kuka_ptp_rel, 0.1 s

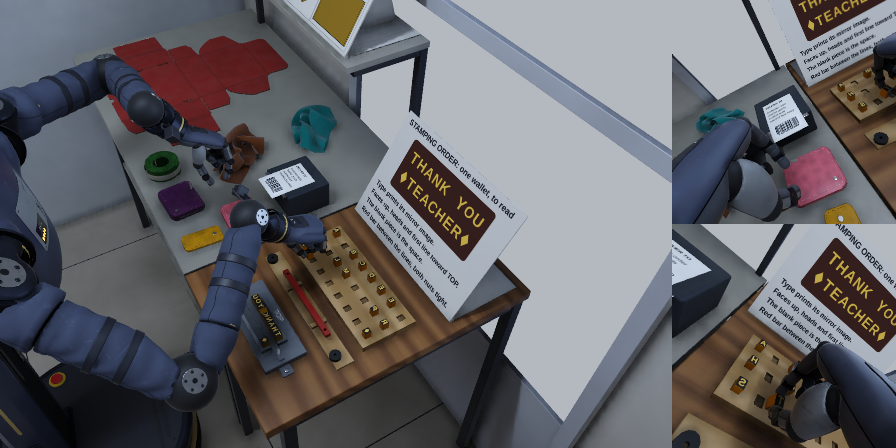R joints 54 32 -53 102 30 -78 45, 618 -123 64, 13 2 -99, 98 13 13, 3, tips 15 32 124, 16 57 125, 7 43 72, -10 40 63, -21 39 57. L joints 74 42 -68 129 50 -92 90, 483 93 142, 3 -24 -97, -99 -13 0, 11, tips 15 -28 124, 15 -65 125, 6 -44 74, -10 -40 66, -22 -39 59. Torso joints 630. Camera 346 -934 1061, 26 63 -73, 92 -38 0

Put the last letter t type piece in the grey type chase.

R: PTP_REL {A1 -1.08, A2 3.42, A3 0.50, A4 3.90, A5 1.16, A6 -0.26, A7 0.89}
R: GRIP(0.0)
R: SET_little({little_x 0.6, little_y 0.6, little_z -1.5})
L: GRIP(11.2)
